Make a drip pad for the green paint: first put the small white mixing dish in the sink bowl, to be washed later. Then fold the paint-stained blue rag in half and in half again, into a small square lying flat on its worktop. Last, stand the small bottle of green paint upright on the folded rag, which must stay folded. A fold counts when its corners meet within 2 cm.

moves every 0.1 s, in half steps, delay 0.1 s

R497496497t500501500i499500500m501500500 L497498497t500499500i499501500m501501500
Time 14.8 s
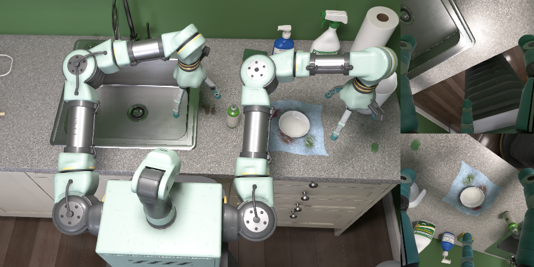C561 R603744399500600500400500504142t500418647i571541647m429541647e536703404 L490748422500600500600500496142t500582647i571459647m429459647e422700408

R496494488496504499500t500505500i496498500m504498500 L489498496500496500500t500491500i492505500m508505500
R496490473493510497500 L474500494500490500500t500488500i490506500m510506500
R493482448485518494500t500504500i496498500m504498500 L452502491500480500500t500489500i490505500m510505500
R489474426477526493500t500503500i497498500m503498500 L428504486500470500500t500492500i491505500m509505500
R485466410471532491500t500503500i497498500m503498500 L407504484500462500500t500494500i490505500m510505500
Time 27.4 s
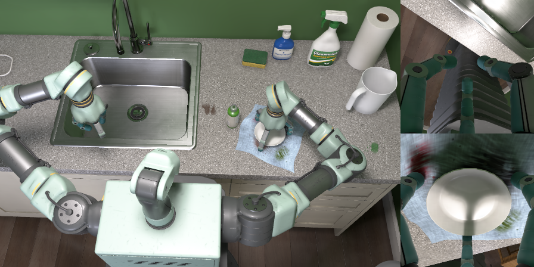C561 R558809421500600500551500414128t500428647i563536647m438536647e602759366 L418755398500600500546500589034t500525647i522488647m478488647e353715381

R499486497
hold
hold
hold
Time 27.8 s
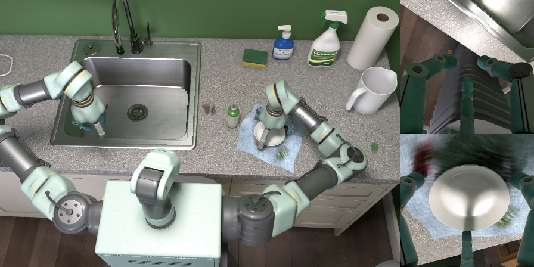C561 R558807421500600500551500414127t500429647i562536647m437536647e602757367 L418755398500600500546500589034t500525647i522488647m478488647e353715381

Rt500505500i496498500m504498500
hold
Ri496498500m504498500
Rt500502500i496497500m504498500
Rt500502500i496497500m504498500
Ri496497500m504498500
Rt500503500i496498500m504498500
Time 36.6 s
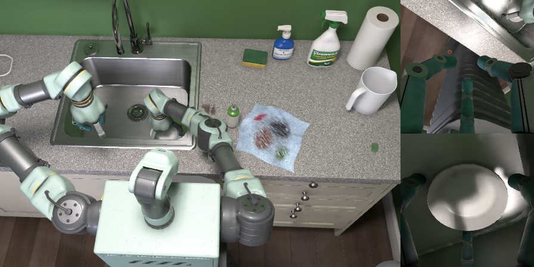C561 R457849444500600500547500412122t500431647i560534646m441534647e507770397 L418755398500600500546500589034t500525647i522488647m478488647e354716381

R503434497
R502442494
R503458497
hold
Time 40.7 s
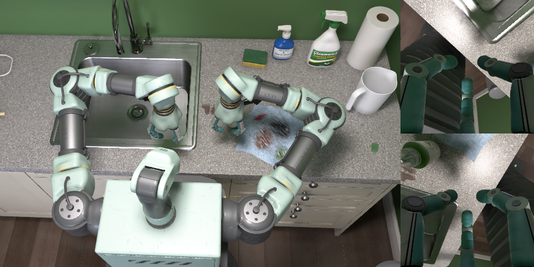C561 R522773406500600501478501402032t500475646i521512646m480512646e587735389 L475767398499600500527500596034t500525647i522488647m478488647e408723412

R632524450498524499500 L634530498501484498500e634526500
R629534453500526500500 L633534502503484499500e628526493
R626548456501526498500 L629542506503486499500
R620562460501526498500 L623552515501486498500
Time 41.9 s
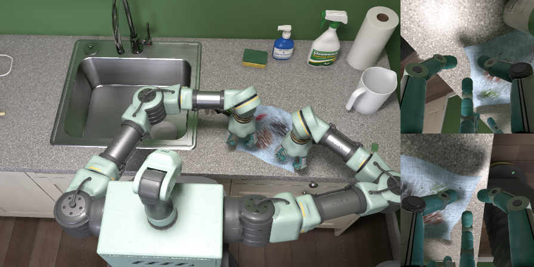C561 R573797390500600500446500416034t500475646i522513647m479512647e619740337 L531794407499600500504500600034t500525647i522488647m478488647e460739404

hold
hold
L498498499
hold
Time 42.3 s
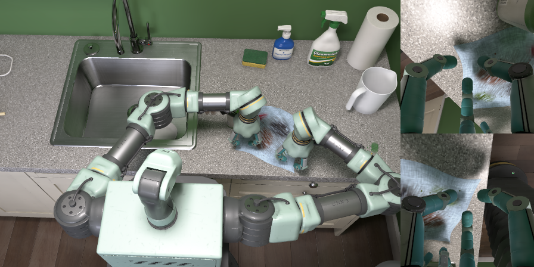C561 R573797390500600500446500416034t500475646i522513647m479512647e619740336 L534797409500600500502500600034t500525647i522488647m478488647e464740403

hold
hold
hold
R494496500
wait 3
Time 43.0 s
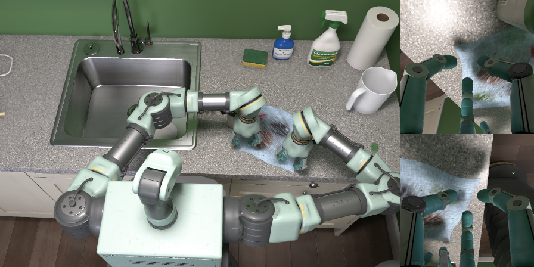C561 R573797390500600500446500416034t500475646i522513647m479512647e619740337 L534797409500600500502500600034t500525647i522488647m478488647e464740403

hold
R499512497500498500500 L494512500
R499528497500494500500 L493526501
R501538496500492500500 L492538503
R501538498501492498500 L493538501
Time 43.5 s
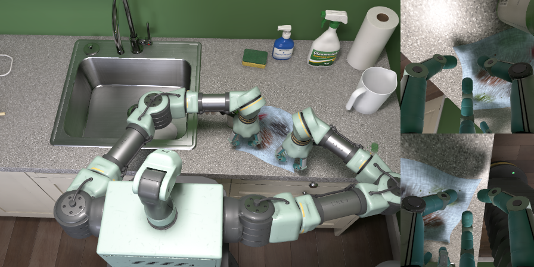C561 R573799390500600500446500416034t500475646i522513647m479512647e619741337 L534799409500600500502500600034t500525647i522488647m478488647e463741403

R499534497501494498500 L496534500
R499530497 L496530499
R497526497 L497526497e503526493
R499522497 L497522497e507526492
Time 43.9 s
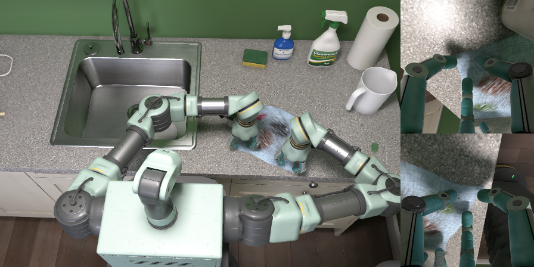C561 R573805390500600500450500414034t500475646i522513647m479512647e618743337 L533805410500600500502500600034t500525647i522488647m478488647e463746402

R499514497 L497514497e505520493
Le504510495
hold
hold
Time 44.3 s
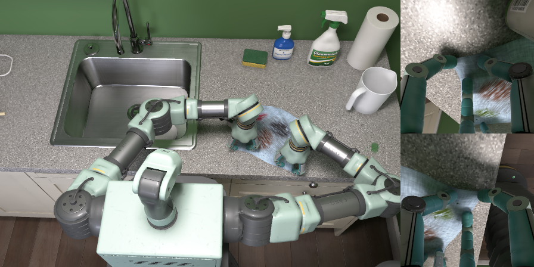C561 R573808390500600500450500414034t500475646i522513647m479512647e618743336 L533808410500600500502500600034t500525647i522488647m478488647e463749402

hold
R496500499 L498500499
R496502499m499501500 L498502499
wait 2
R496502500t500504500i497498500m503499500 L501502496t500496500i496502500m504502500
R493502501i496498500m503498500 L504502495t500495500
R490500503t500504500m503498500 L505502493t500495500i496502500m504502500
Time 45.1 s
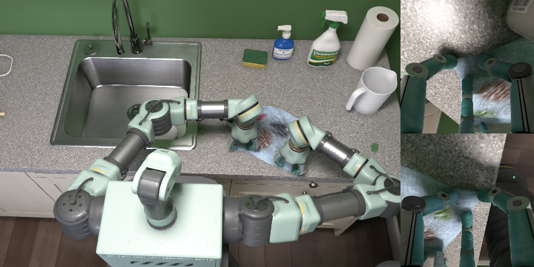C561 R573809390500600500450500414033t500476646i521512646m479512646e618743337 L533809410500600500502500600033t500524647i521488647m479488646e463749402

R490500503t500504500i496498500m503498500 L505502493t500495500i496502500m504502500
R488500502t500504500i496498500m503498500 L505502493t500495500i496502500m504502500
R488500502t500504501m503498501 L505500493t500495500i496502500m504502500
R488500502t500504501i497498501m503498501 L507500494t500496500i496502500m504502500
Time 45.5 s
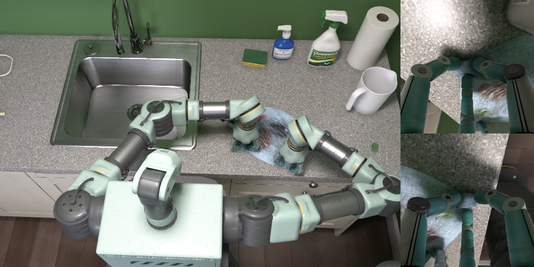C561 R572809390500600500450500414022t500482646i516509646m484510646e618744338 L534809409500600500502500600020t500517646i516491646m484491646e464749401

R488500502t500504501i497498501m503498501 L505500493t500496500i496502500m503502500
Rt500505500i496498500m504498500 L504500495t500496500i496502500m503502500
Rt500505500i495498500m504497500 Lt500496500i496502500m503502500
Rt500505500i495498500m504497500 Lt500496500i496502500m503502500
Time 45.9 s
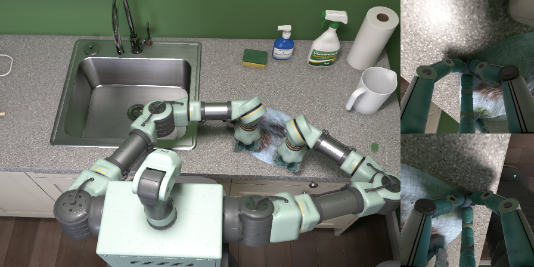C561 R571808391500600500450500414012t500487647i513507647m488507647e618745339 L536809409500600500502500600010t500512646i512493646m488493646e465749400

Rt500505500i496498500m504497500 Lt500496500i496502500m503502500
Rt500505500i495497500m504497500 Lt500496500i496503500m504503500
Rt500506500i495497500m505497500 Lt500495500i496503500
Rt500501499i494496499m506496499 Lt500499500i495503500m505503500
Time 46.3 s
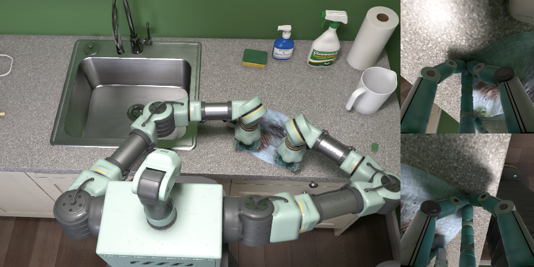C561 R570808391500600500450501414004t500492647i509506647m491506647e618745339 L536809408500600500502500600004t500509647i509495647m491494647e466749400

Rt500506497i493496496m506496496 Li499501499m505504499
Rt500514493i485491491m515491491 Lm506504499
Rt500520489i478488484m522488484 Lt500496498i495503498m503502498
Rt500521488i476486483m523486483 Lt500490495i487507493m510506493
Ri477486483 Lt500484492i480511488m517510488
R499492497 L496492499t500481489i476514483m522513484
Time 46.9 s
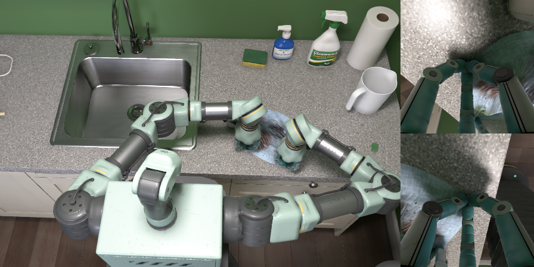C561 R570808391500600500450500414002t500492648i508505648m492506648e618745339 L536808408500600500502500600002t500509647i508495648m493495647e466749400

R499478497 L496478499
R499462497 L496462499
R497450497 L497450497
R495450496 L497450497
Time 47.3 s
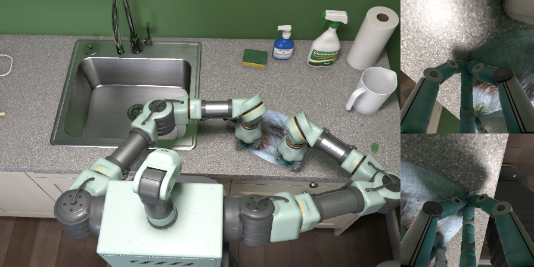C561 R571805391500600500450500414000t500492648i506505647m494506647e618744339 L536805409500600500502500600001t500508647i508496647m493495647e466747401

R495458496 L497458497
R496472499 L496472499
hold
hold
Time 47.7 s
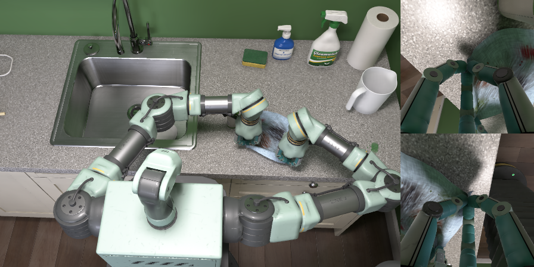C561 R570799391500600500450500414000t500492648i506505647m494506647e618742340 L536799408500600500502500600001t500508647i508496647m493495647e465743402

L499496497
R499496497
hold
hold
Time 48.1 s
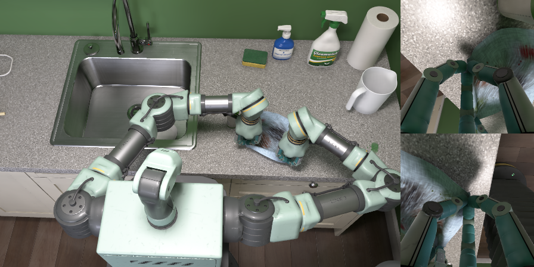C561 R570799391500600500450500414000t500492648i506506647m494506647e618742340 L536799408500600500502500600001t500508647i508496647m493495647e465742402

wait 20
R499492497 L496492499
R501486498 L496484499
R502474501500496500500 L494472498500496500500
R504462501500492500500 L493462495500492500500
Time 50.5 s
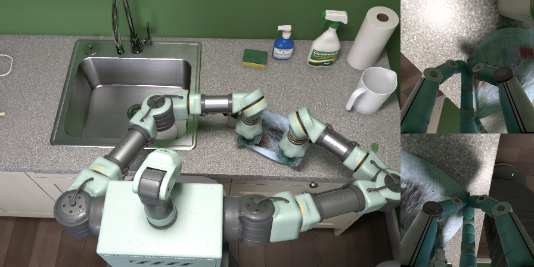C561 R571798391500600500450500414000t500493648i506506647m494506647e618742340 L536799409500600500502500600001t500508647i508496647m493495647e465742402

R504450506500486500500 L491450490500486500500
R507440509500480500500 L491440486500480500500
R509430516500472500500 L490430481500472500500
R509424521500468500500 L490426477500468500500
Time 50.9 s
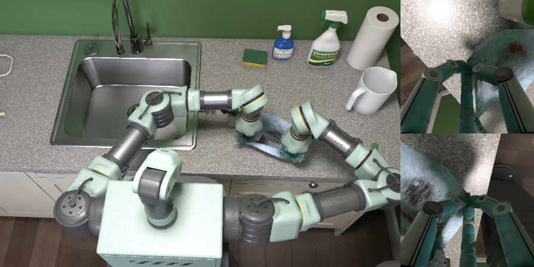C561 R572792392500600500455500411000t500493648i506506647m494506647e618739340 L535792408500600500496500600001t500508647i508496647m493495647e465738402

R508420523500464500500 L493420475500464500500
R506416524500462500500 L493418474500462500500
R505416526500458500500 L495416470500458500500
R504416527500458500500 L496416468500458500500
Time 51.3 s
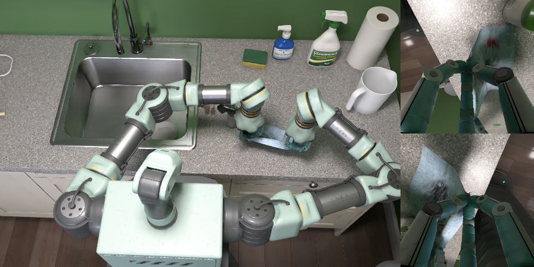C561 R573780396500600500473500404000t500493648i506506647m494506647e617736343 L534780404500600500477500597001t500508647i508496647m493495647e464731403

R503418529501456498500 L498418467500456500500
R501422529501454498500 L501424466500456500500
R499430530501454498500 L503430465500454500500
R496438531500454500500 L503438465500454500500e512456486
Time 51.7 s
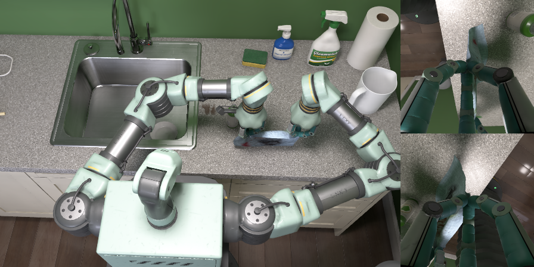C561 R574767401500600500496500400000t500493648i505506647m494506647e616730348 L534767400500600500455500589001t500508647i508496647m493495647e465723402

R496450531500454500500 L505450465499454497500e512460487
R494460530500454500500 L506460468500454496500
R491474529501454498500 L508474469498454495500
R489484528501456498500 L510484470499456493500e509500495
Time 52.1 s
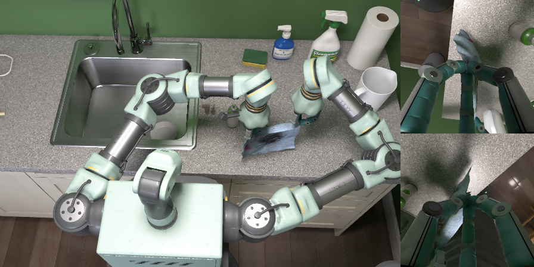C561 R574759406500600500522500402000t500493648i505506647m494506647e613725353 L536759395501600500434501575001t500508647i508496647m493495647e467717400

R488492525501458498500 L511494472497458492500e503500497
R488494523500460500500 L513496473497460492500e506498496
R485496520500462500500 L512498477497462492500e503496497
R486496518500466500500 L512496477497466492500e503496497
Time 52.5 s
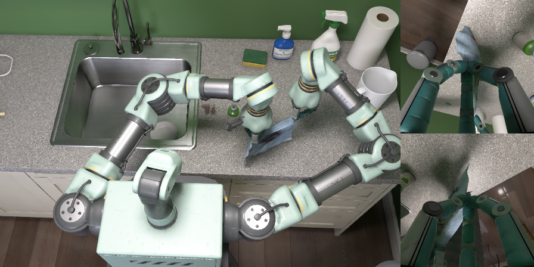C561 R573758410500600500544500410000t500492648i505506647m494506647e611722357 L538757391505600500418504557001t500508647i508496647m493495647e467716400

R485498516500470500500 L511498478499470493500e503496497
R487498512500474500500 L509498482499474493500e501496498
R491496507502482501500 L505498487498482495500
L501498492499490497500
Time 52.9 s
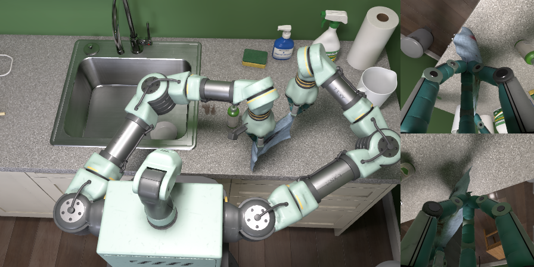C561 R571757413500600500559500420000t500492648i505506647m494506647e610721360 L540757387509600500409508542001t500508647i508496647m493495647e468715399

hold
hold
hold
hold
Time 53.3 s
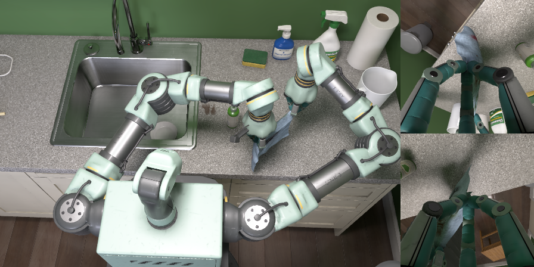C561 R570757414500600500563500422000t500492648i505506647m494506647e610721360 L541757387510599500408509537001t500508647i508496647m493495647e468715399

hold
hold
hold
hold
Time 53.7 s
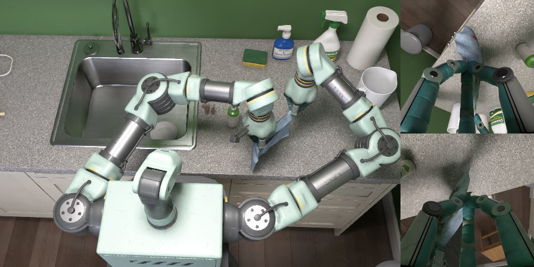C561 R570757414500600500563500422000t500492648i505506647m494506647e610721360 L541757387510599500408509538001t500508647i508496647m493495647e468715399

hold
hold
hold
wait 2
R489512506 L489510506500500504500
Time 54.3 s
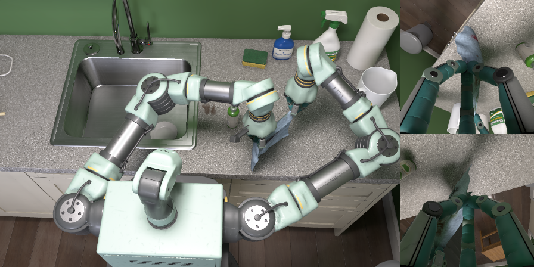C561 R570757414500600500563500422000t500492648i505506647m494506647e610721360 L541757387510599500408509538001t500508647i508496647m493495647e468715399

R481526516 L481524516501500509500
R469544529 L469542529501500513500
R462554536 L464554537500500515500
R458560541 L457560543501498513500
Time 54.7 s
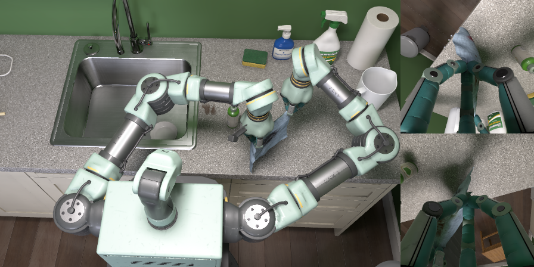C561 R568762417500600500563500422000t500492648i505506647m494506647e609723363 L538762390505600500408505538001t500508647i508496647m493495647e467716400

R454562544 L456562545
R454562544 L454562544500500504500
R454562544 L453562542
R454562544 L453562542
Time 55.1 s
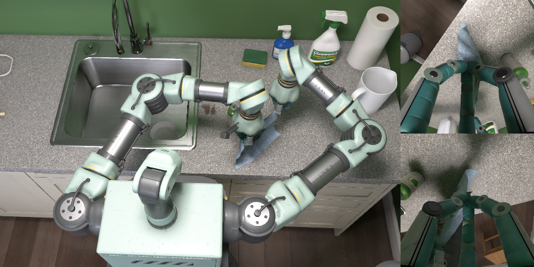C561 R561772424500600500563500422000t500492648i505506647m494506647e604728370 L531772397500600500407500537001t500508647i508496647m493495647e462721403

R457560543 L455560542
R462552536 L462554536
R469542529 L469542529
R481526516 L479526515
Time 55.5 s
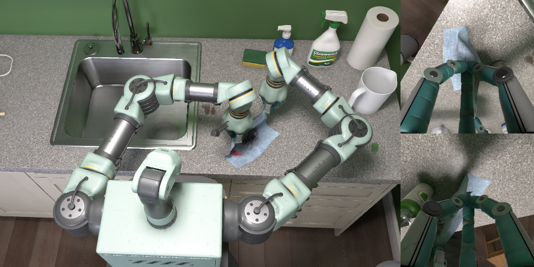C561 R554782431500600500563500422000t500492648i505506647m494506647e599734377 L525782404500600500407500538001t500508647i508496647m493495647e455728407

hold
R496502500
hold
hold
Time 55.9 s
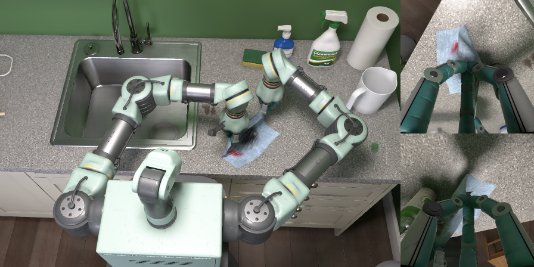C561 R553785433500600500563500422000t500492648i505506647m494506647e597736379 L523784406500600500407500538001t500508647i508496647m493495647e453730408

R489510500500504500500 L486508503500502500500
R484522496500508500500 L476518506500506500500
R492536482501510498500 L478532496500508500500
R507542466501508498500 L490542481500510500500
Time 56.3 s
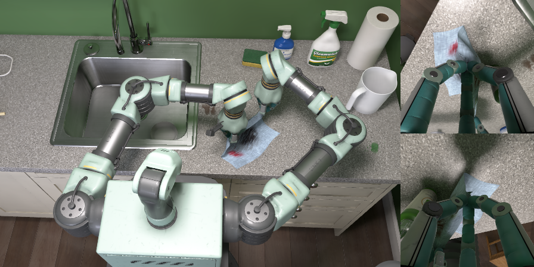C561 R552787433500600500561500421000t500492648i505506647m494506647e597737379 L522786406500600500408500539001t500508647i508496647m493495647e452731408

R526542450 L510544463
R539538445 L529542449
R542538444 L538540444
R538538448 L536540448
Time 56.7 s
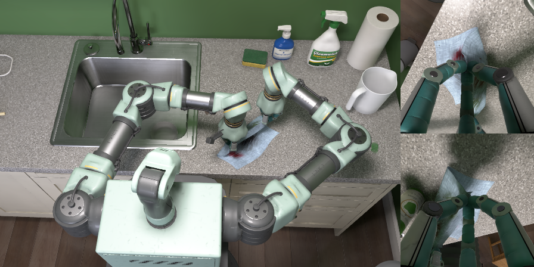C561 R556794426500600500559500419000t500492648i505506647m494506647e601741374 L524793401500600500409500543001t500508647i508496647m493495647e453736408

R528540462 L526544461
R517542474 L514544476
R504540489 L504542489
R496534499 L494536500
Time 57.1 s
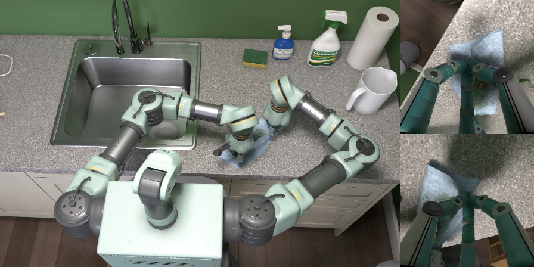C561 R560801420500600500559500419000t500492648i505506647m494506647e606745367 L528801395500600500410500543001t500508647i507496647m493495647e458741405

R493528506 L490530504
R491524507 L488524508
R493516506 L491516505
R495508502
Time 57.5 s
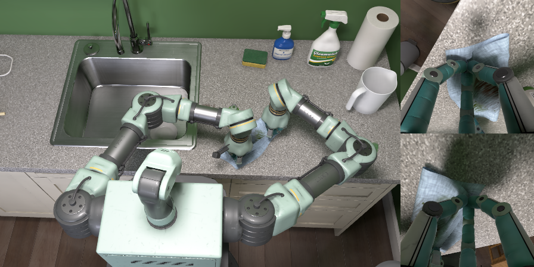C561 R560806421500600500559500419000t500492648i505506647m494506647e605747367 L527806396500600500410500543001t500508647i507496647m493495647e458745405

hold
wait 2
R498496499500500500500t500517490i483487487m517487487 Lt500485491i480511486m518511487
R500496500t500502495i497495494m503496494 L495496496t500500496i495503494m503503494
R500494500t500485499i514505499m487505499 Lt500517499i513493499m486493499
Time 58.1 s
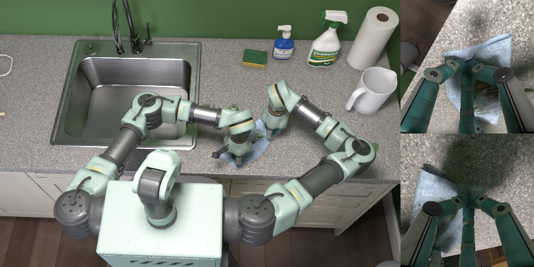C561 R559807421500600500559500419000t500492648i505506647m494506647e605748367 L527807397500600500410500543001t500508647i507496647m493495647e457746405

R500494500t500481499i520509500m481509500 L495494496t500521500i519489500m481489500
R500494500t500480501i521511502m480510502 L495494496t500521501i521487501m480488501
R500494500t500489500i512506501m488506501 L495494496t500510501i512493501m488493501
R500494500t500496500i504502500m496502500 L495494496t500503500m495497500
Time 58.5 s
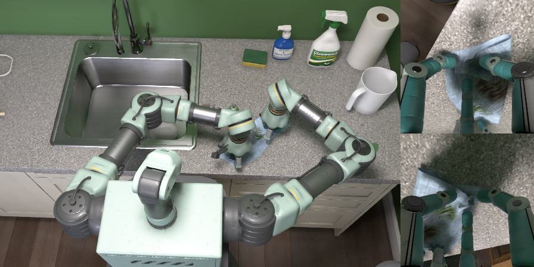C561 R560806422500600500559500419038t500472647i523514646m477513646e605748367 L527806396500600500410500543042t500530647i525486646m475486646e457745405

R500492500m499501500 L495490496m499500500
R499476497 L495472496
R495458496 L493450497
R488442491 L475420497e482456512
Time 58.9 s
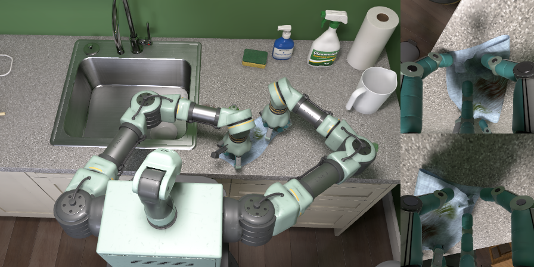C561 R560805422500600500559500419043t500470647i525514646m475515646e605747368 L526804396500600500410500543046t500531647i527485647m473485646e457745406

R479436487 L452402496
R466448482 L419404493
R455466478 L392418491
R446486474 L374434492
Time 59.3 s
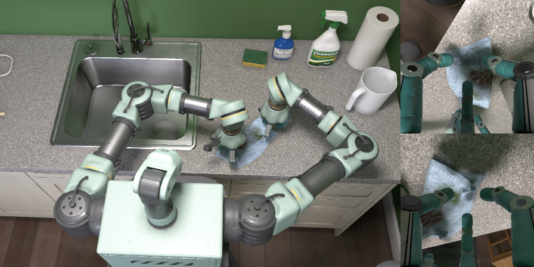C561 R557796420500600500559500419043t500470647i525514646m475515646e605743369 L519790396500600500410500543046t500531647i527485647m473485646e451737408

R445496471 L366444491
R445502469 L364446491
R449506467 L364448489
R453508466 L364448489
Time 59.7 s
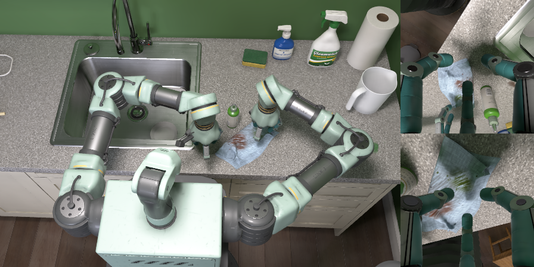C561 R549796416500600500559500419043t500470647i525514646m475515646e603744371 L498781395501600500409501542046t500531647i527485647m473485646e433731413

R461508469 L371450489
R472506478 L389458492
R484502487 L414466494
L448480494
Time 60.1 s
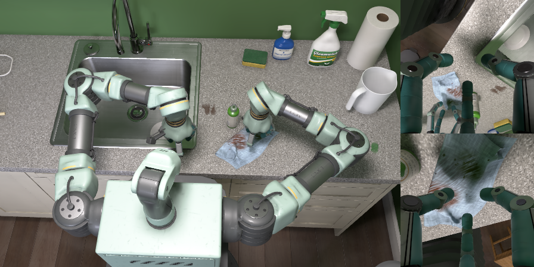C561 R543797412500600500559500419043t500470647i525514646m475515646e601746373 L478774394501600500409500543046t500531647i527485647m473485646e414727413

L474488496
hold
hold
hold
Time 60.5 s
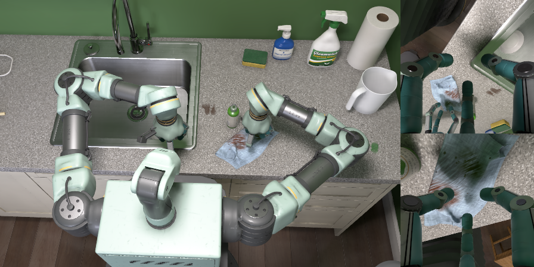C561 R543798412500600500559500419043t500470647i525514646m475515646e601746373 L474772393500600500409500543046t500531647i527485647m473485646e408725412

hold
R498498499500494500500 L514504497504502500500
R500500500500488500500 L535510499509504499500
R502502505500478500500e497504503 L565520498515506500500
R506504507500468500500 L591528500520508499500
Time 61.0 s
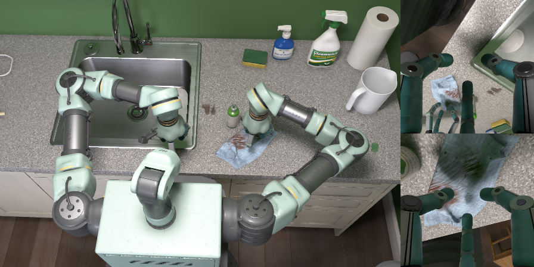C561 R542798412500600500561500420043t500470647i525514646m475515646e601746373 L475773393500600502410499543046t500531647i527485647m473485646e410725412

R508506512500460500500 L608536498523510501500
R508508512500456500500 L618540500526510500500
R507508514500454500500 L621542499529510499500
R506508511500454500500 L619542498529510499500
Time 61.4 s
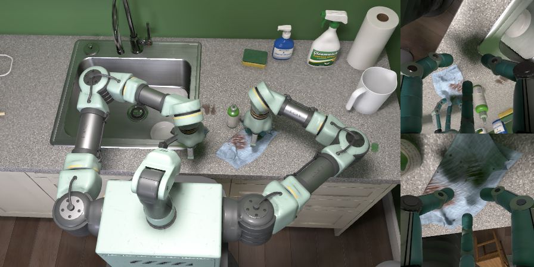C561 R544799414500600500575500433043t500470647i525514646m475515646e601746373 L491778394500599513412494547046t500531647i527485647m473485646e427725413

R506508511500454500500 L613544498527510498500
R505510509500458500500 L604546499527510498500
R505514509502466501500 L593548499524510499500
R503520508502476501500 L582548499522510498500
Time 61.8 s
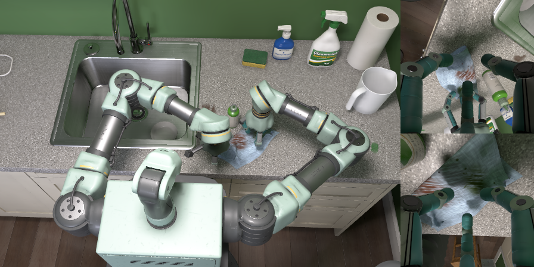C561 R545801416500600500589500454043t500470647i525514646m475515646e601745373 L510786395501596527415487550046t500531647i527485647m473485646e447725410

R500526504500486500500 L574550499520508499500
R500532500 L569550500520508497500
R496532499 L558544500518506499500
R499528497 L546536499513506499500
